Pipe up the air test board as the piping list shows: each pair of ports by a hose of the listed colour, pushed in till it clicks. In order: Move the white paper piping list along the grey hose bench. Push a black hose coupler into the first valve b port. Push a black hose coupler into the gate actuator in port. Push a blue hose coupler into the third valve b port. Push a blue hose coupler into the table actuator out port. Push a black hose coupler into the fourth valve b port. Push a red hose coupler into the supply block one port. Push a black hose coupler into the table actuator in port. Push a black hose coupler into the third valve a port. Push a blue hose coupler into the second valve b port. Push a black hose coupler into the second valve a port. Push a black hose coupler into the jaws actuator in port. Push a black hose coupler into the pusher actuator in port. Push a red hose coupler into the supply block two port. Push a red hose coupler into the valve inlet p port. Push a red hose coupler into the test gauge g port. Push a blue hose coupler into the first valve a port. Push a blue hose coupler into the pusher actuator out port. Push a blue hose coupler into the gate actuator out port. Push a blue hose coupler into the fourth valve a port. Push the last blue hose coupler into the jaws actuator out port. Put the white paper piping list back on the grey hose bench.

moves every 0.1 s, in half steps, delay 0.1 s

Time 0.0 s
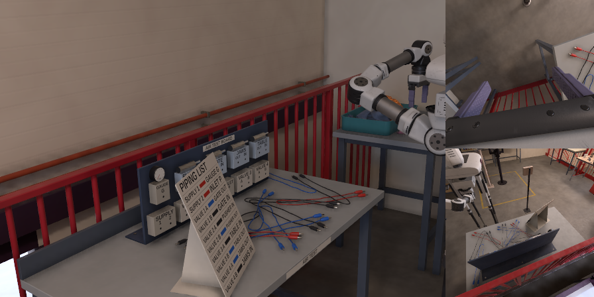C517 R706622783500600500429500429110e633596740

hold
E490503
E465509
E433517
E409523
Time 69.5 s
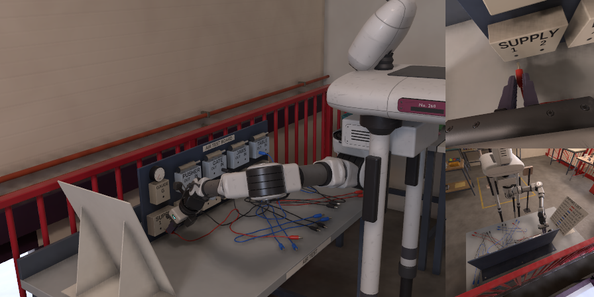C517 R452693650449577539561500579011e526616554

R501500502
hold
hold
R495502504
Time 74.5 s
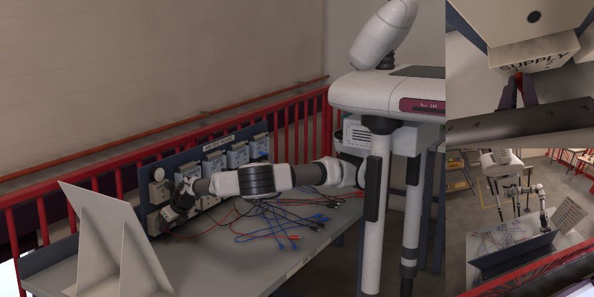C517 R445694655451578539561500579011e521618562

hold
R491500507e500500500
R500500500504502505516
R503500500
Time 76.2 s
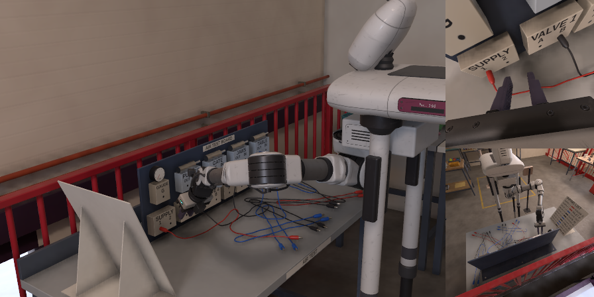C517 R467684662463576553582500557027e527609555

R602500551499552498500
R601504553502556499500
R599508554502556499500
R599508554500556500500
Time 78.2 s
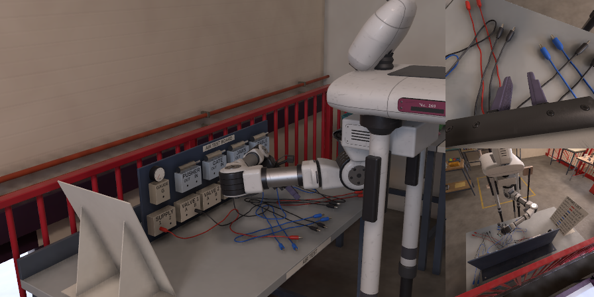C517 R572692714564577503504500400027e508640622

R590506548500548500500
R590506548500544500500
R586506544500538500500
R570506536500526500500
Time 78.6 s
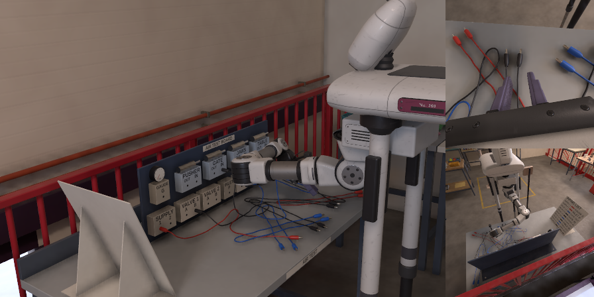C517 R591694725561576480469500405027e518642651

R551504526501516502500
R527502514
hold
hold
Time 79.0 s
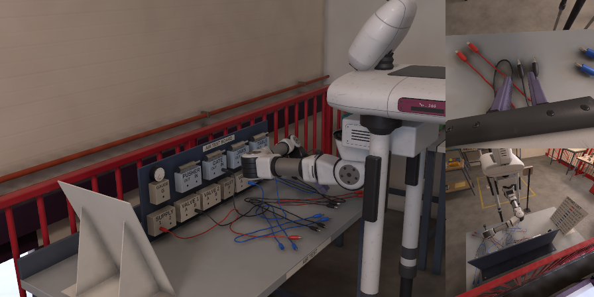C517 R601695729558577474459500409027e526642664

hold
R517522492500502500493
R532542482e505514503
R533548481499502498500
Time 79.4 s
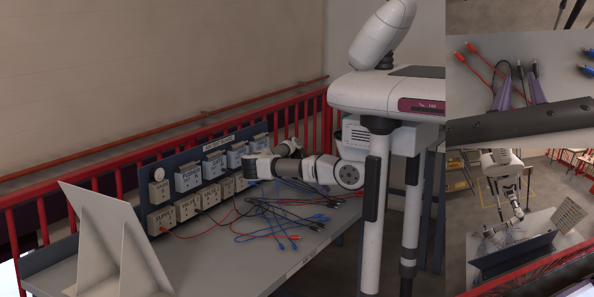C517 R603698728558577473458500409027e526643664

R526542487502502499500
R517534492
R509522495500500500500
R505510496
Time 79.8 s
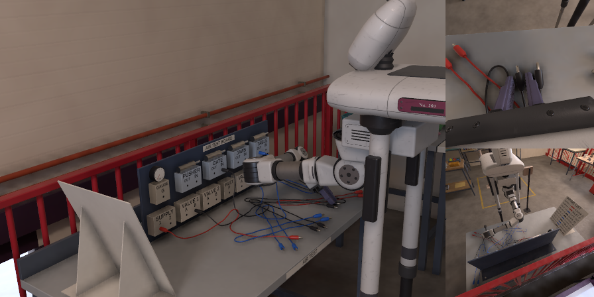C517 R608706726558577473458501409020e528647665

R503508498498500501479
R503508498
hold
hold
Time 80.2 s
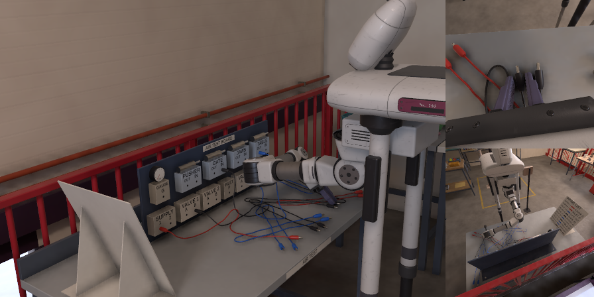C517 R608706726559577474458501409015e528648665

hold
hold
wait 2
R500482500498496501500
R498458504498488501500
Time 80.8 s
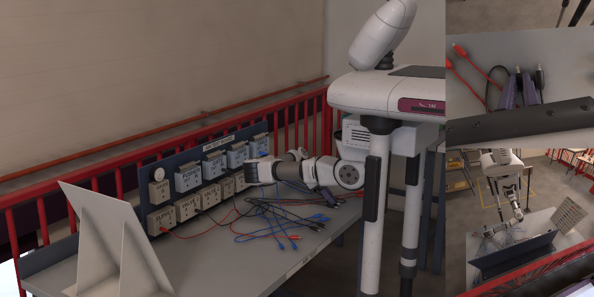C517 R608706726559577474458501409012e528648665

R494440518500466500500
R485434530499444498500
R476438537499432498500
R471446544502430499500
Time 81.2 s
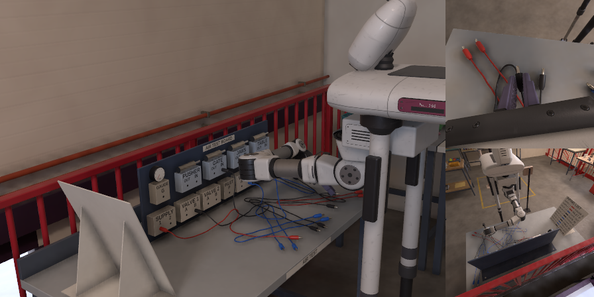C517 R606695729563577488481500402012e523642660

R471456547502430499500
R469464548500428500500
R467470549500428500500
R463470547500428500500
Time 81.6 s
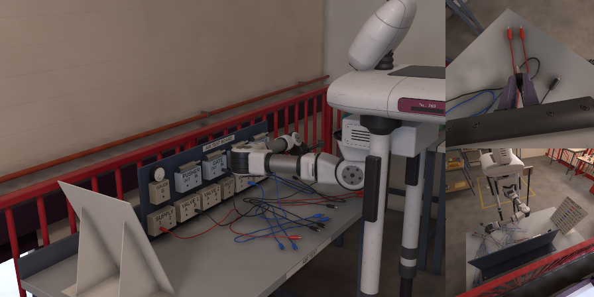C517 R600685739560577522534500406012e516631650

R459474545500430500500
R459478545500430500500
R461480544500432500500e520424509
R461478541500432500500e520456515
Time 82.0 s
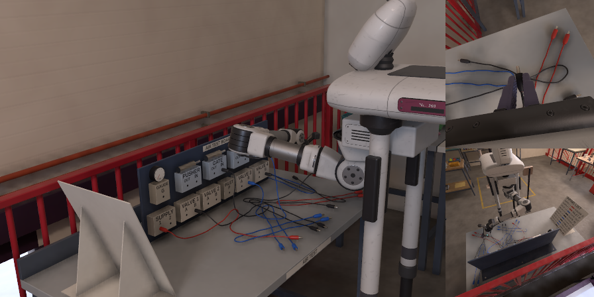C517 R592679749541577549577500436012e518611649

R457480542500428500500e520472522
R457478542500428500500e523482532
R455478543502426499500e527490540
R452480543501426502500e536488548
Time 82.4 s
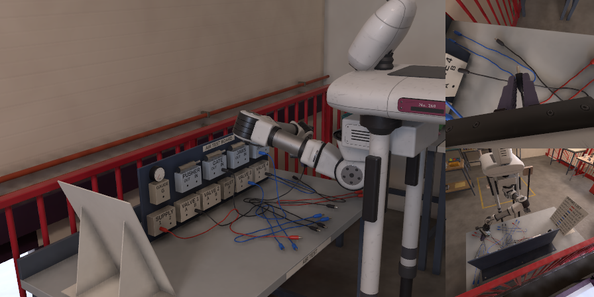C517 R583675758511577563598500482012e522604653

R451480542501426502500e544488555
R452478539500426500500
R449480538500428500500
R446482538498428501500
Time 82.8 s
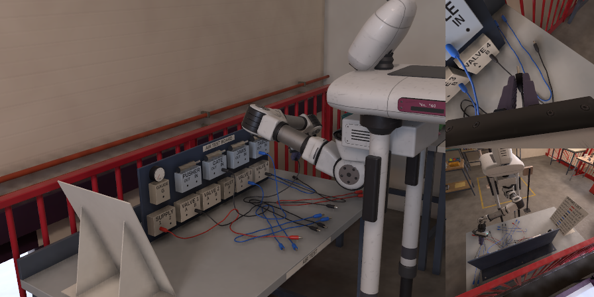C517 R572670768477576560593499536012e530602664

R444486539497436500500
R444490539497446500500
R449494536500466500500
R463498530500486500500
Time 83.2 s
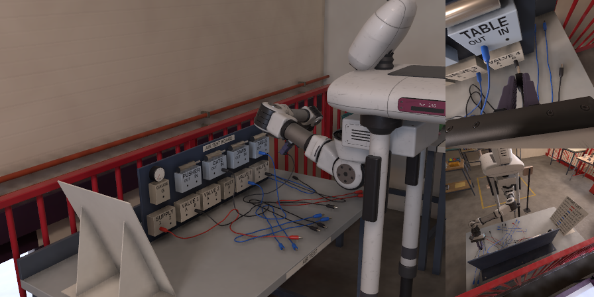C517 R560667776452577543566500575012e541604676

R477500519
hold
hold
hold
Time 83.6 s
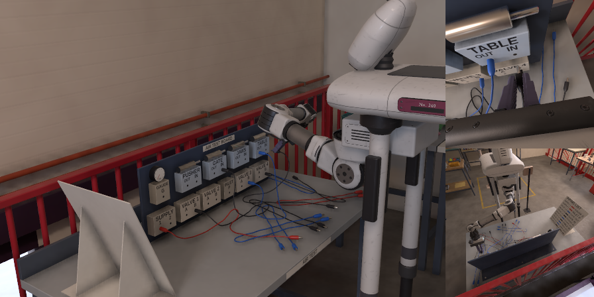C517 R555666781450577540562500579012e543606678

R488500510
R477500519
R475502517
R480500513
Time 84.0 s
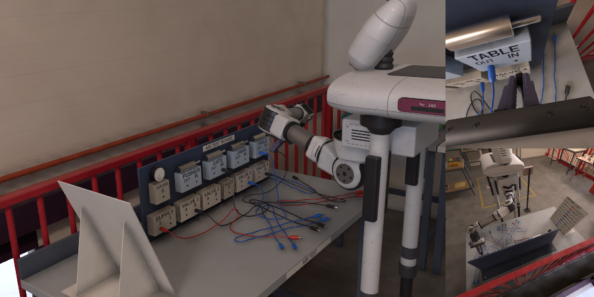C517 R552666783450577539562500579012e544607679

R478498515501500502500
R478498517
R475498520
R473498521
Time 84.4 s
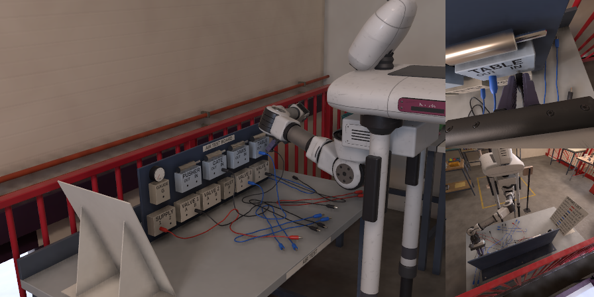C517 R548666786450577539562500579012e544608680

R475498517
hold
hold
R491498507
R497498502505500503516
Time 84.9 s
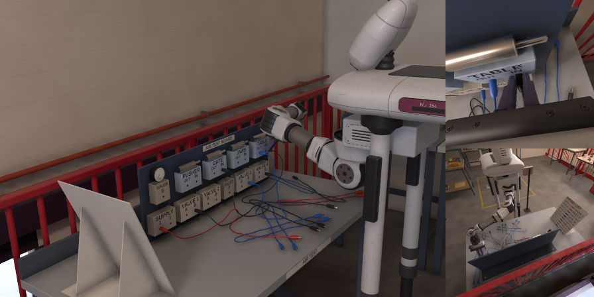C517 R547666787451578538562501579012e545609680

R497498502
R497498502
hold
hold
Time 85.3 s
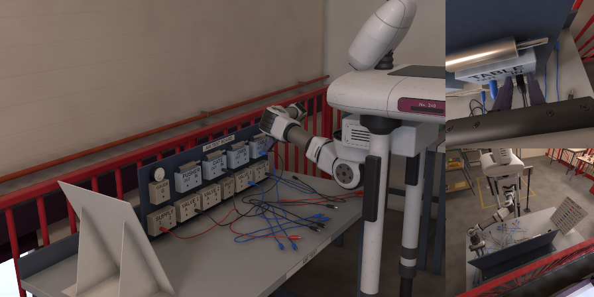C517 R547666787450577539562500579028e544609680

hold
R511482491500508500500
R523464481500518500500
R538460470500536500500
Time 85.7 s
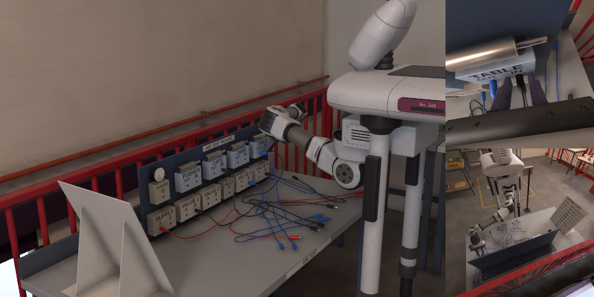C517 R547665787450577541563500577028e544608679

R549472458500554500500e447462437
R551486454500566500500
R552498453500570500500
R551508454499570498500
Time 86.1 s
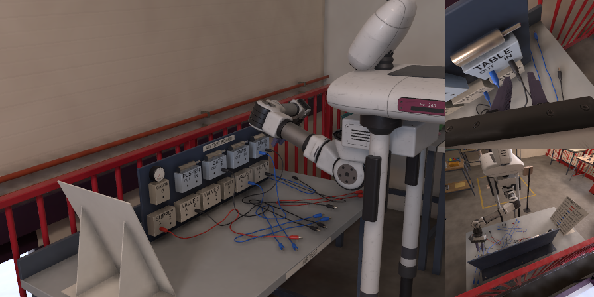C517 R557658778468576556587500549028e533601667

R549514456499572498500
R549520456499572498500
R546524455499572498500
R543526455500572500500
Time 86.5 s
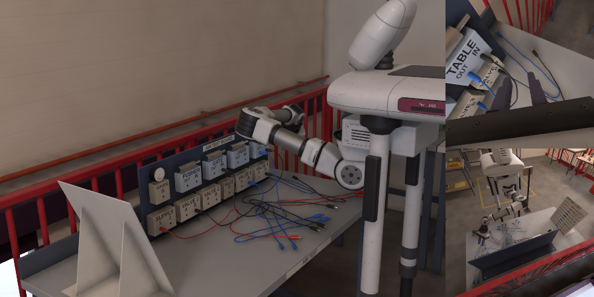C517 R568661768500577564600501499028e522604653

R542528456502572499500
R542530456499572498500
R540530458499572498500
R536532456499572498500
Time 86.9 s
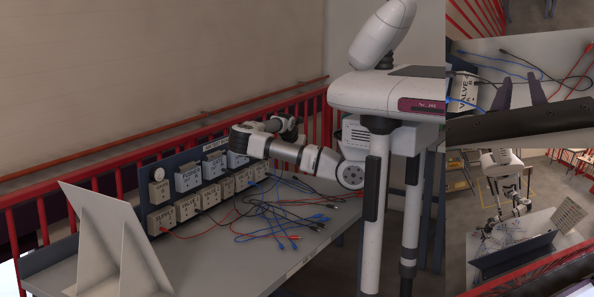C517 R577667759533577555585501448028e516616647

R534532453499572498500
R534532453500572500500
R531534452500572500500
R528536452500572500500
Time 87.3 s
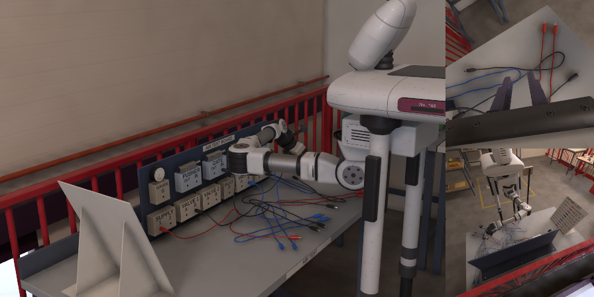C517 R584674749557577530547500412028e515632648

R526538449500570500500
R525540444500570500500
R523544443498570501500
R522546444498566501500
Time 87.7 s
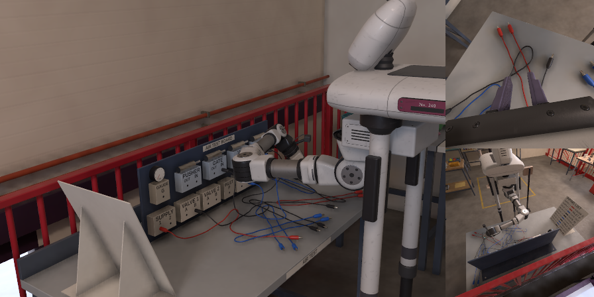C517 R590682737564577498495501400028e519641655

R519544444500562500500
R518540449500546500500
R516534462498526501500
R509518480498512501500
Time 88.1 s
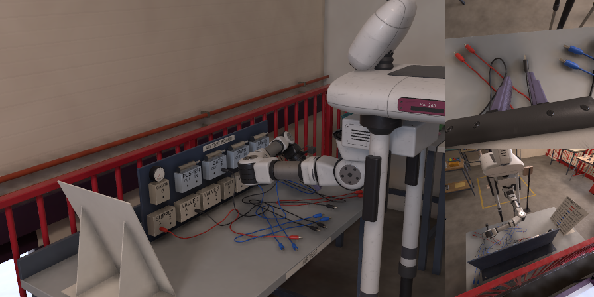C517 R595691725557577470453501412028e524646660

R502506493500504500500
hold
hold
R515522490500502500500
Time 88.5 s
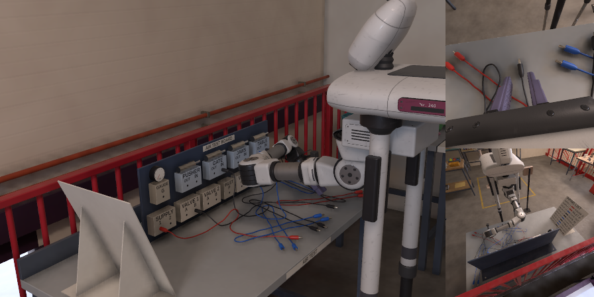C517 R596694723555577467448500414028e524647661

R530544483500504500500
R532550482
R523542487500502500500
R515532490
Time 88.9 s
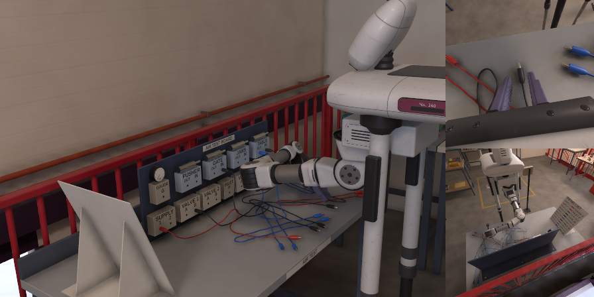C517 R601701720555577466447500415028e526651661

R511522494500500500472
R505512496
hold
hold
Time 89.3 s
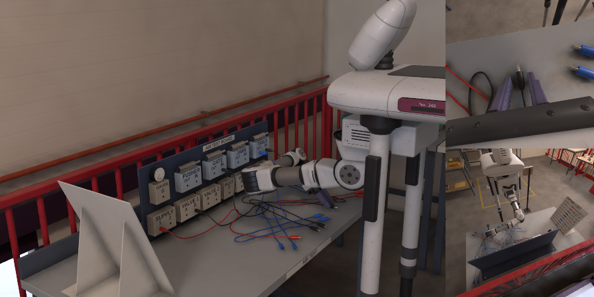C517 R603706718554576465446500416028e526653661

R500500500
hold
hold
hold
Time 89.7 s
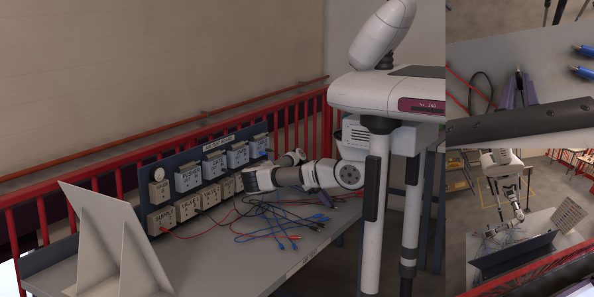C517 R603706718554577466446500416012e526653661

hold
hold
R496478501500496500500
R491454502500488500500
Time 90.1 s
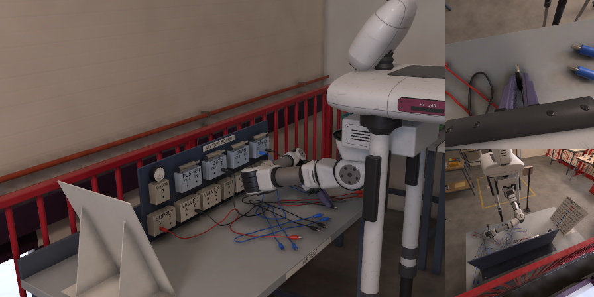C517 R603706718554577465446500416012e526653661

R480440503500468500500
R469438507500448500500
R459444507500436500500
R455452508500432500500
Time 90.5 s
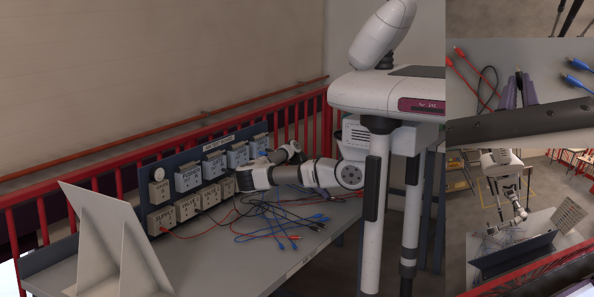C517 R599695719560577479467500406012e520649652

R451460509500432497500
R448468508500432497500
R445474508500432500500
R442478508500432500500
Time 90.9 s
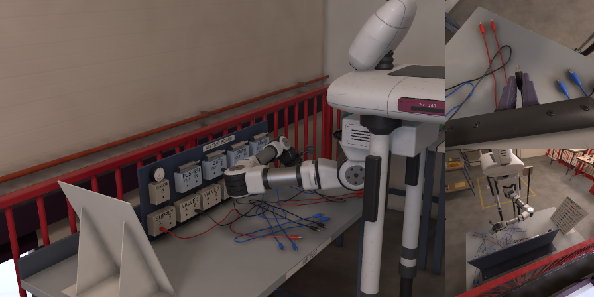C517 R588686721563576512518500402012e511645633

R441480509500432500500
R441482509500432500500
R442486511500430500500
R439490510500430500500
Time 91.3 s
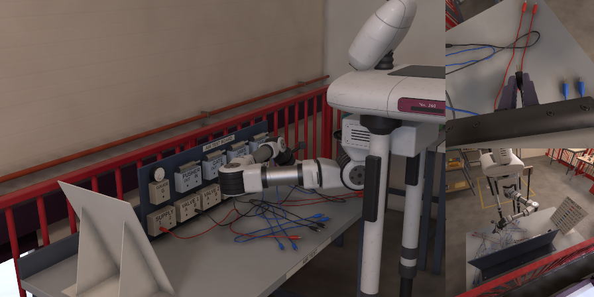C517 R575681723549577541564500423012e507636617

R436492510500430500500
R435494511500430500500
R433500515500430500500
R434506517500430500500
